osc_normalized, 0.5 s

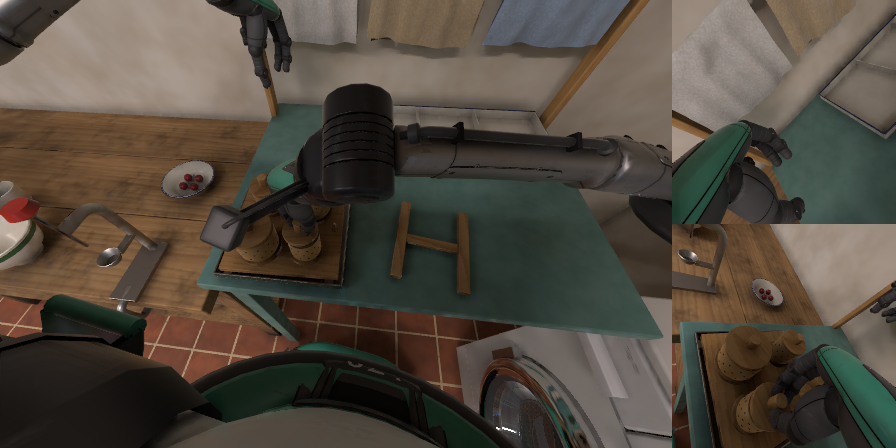R 295 132 126, -1 0 -100, 62 79 0, 10, tips 14 31 124, 23 58 125, 6 55 125, -10 43 56, -22 42 51. L 547 254 221, 0 0 -100, -100 9 0, 45, tips 15 -16 125, 24 -77 125, 6 -77 125, -10 -40 66, -22 -39 60. Base. Head 14 52. Camera 110 19 432, 53 15 -83, 25 -97 -2

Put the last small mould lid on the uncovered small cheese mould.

[0.013, 0.006, -0.024, 0.000, 0.000, 0.000, 1.00, 0.000, 0.000, 0.000, 0.000, 0.000, 0.000, 0.000, 0.000, 0.000, 0.000, 0.000, 0.000, 0.000, 0.000, 0.000, 0.000, 0.000, 0.000, 0.000, 0.000, 0.000, 0.04, 0.000, 0.000, 0.000, 0.000, 0.000, 0.000, 0.000, 0.000, 0.000, 0.000, 0.000, 0.000, 0.000, 0.000, 0.000, 0.000, 0.000, 0.000, 0.000, 0.000]
